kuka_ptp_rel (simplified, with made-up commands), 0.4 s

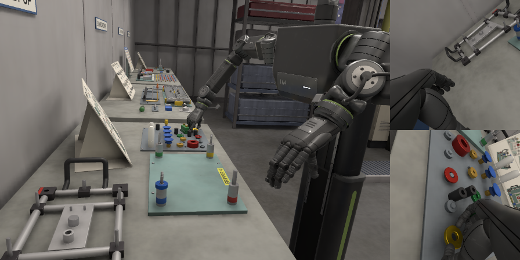R joints 68 102 -124 92 155 -19 -111, 243 -563 861, -2 -25 -97, 79 59 -17, 18, tips 14 17 91, 14 58 91, 6 37 59, -8 34 53, -18 33 48. L joints 116 102 -125 134 57 -57 41, 397 364 1061, 0 0 -100, -100 0 0, 81, tips 13 10 103, 18 -89 104, 3 -90 105, -11 -90 102, -24 -88 86. Torso joints 829. Base. Camera 753 758 1283, -35 -90 -28, -94 34 6

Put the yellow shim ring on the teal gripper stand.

R: PTP_REL {A1 -5.15, A2 2.62, A3 7.53, A4 3.04, A5 -5.56, A6 -2.32, A7 5.72}
R: GRIP(16.3)
L: PTP_REL {A1 -0.01, A2 0.06, A3 0.01, A4 0.00, A5 0.02, A6 0.02, A7 -0.06}
